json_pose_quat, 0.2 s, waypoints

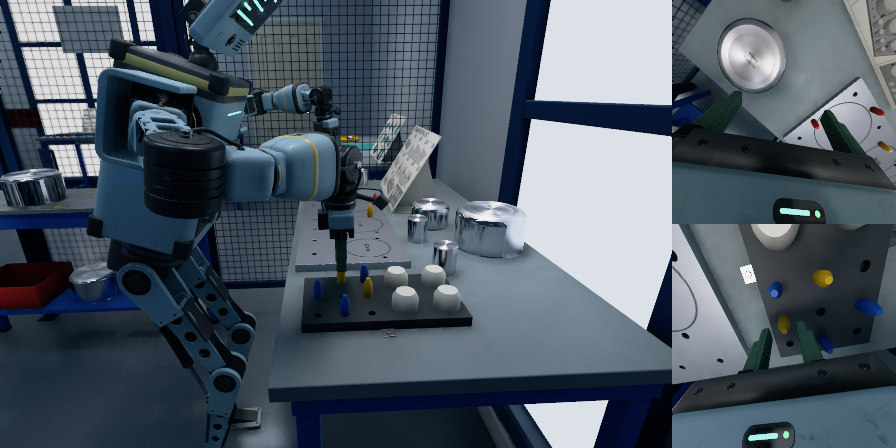R 404 -326 70, 1 0 -100, 0 -100 0, 35. L 410 465 188, 14 10 -99, 57 -82 0, 110. Base. Camera 361 -1017 406, 4 94 -34, 100 -5 -1
{"right": {"position": [0.404, -0.326, 0.070], "rotation": [0.001, 1.000, -0.001, 0.004], "gripper": 0.035}, "left": {"position": [0.410, 0.465, 0.188], "rotation": [0.026, -0.952, -0.295, -0.081], "gripper": 0.110}, "base": [0.000, 0.000, 0.000]}

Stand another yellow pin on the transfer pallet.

{"right": {"position": [0.404, -0.328, 0.037], "rotation": [0.001, 1.000, -0.001, 0.006]}, "left": {"position": [0.411, 0.464, 0.187], "rotation": [0.031, -0.952, -0.294, -0.082]}, "base": [0.000, -0.001, 0.000]}
